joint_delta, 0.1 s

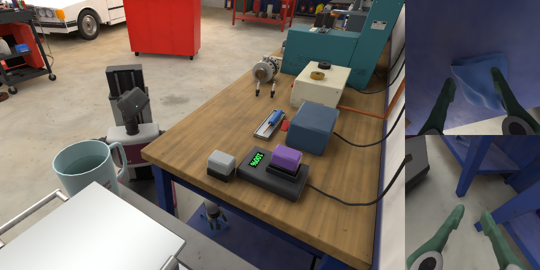R joints 25 18 43 -101 83 -121, 464 -122 250, 5 86 -51, 98 5 17, 34. L joints 12 42 88 -153 104 14, 377 407 252, -7 25 -97, 25 -93 -26, 72. Torso joints 214. Camera 1132 156 1453, -79 16 -59, 20 98 0

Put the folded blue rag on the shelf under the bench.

R500500499500500500500 L505494490503499497460
